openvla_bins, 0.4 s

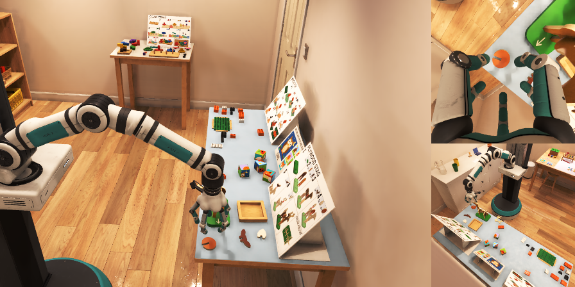R -16 290 1315, -3 85 53, 99 11 -11, 77, tips 0 -51 147, 43 -14 147, 26 36 147, -26 37 147, -44 -14 147. Base. Camera 1048, 5 -85 -52

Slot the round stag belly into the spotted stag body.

125 146 138 127 126 130 107 128 132 128 126 129 128 127 126 128 129 126 128 130 129 128 128 128 128
